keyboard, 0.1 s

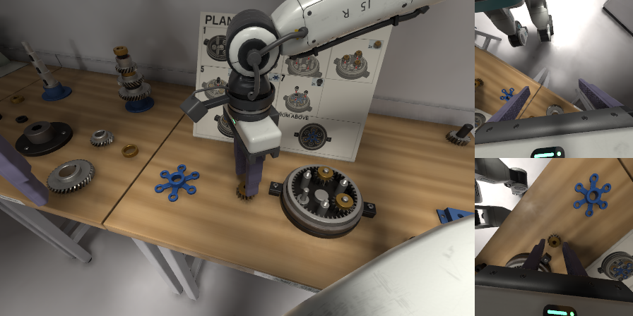R 19 361 288, 0 100 0, -33 0 94, 46. L -310 235 132, 0 100 0, -89 0 -45, 128. Base. Head -27 46. Camera 1264, 0 72 69, 100 0 0

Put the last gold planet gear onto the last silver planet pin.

R> f3
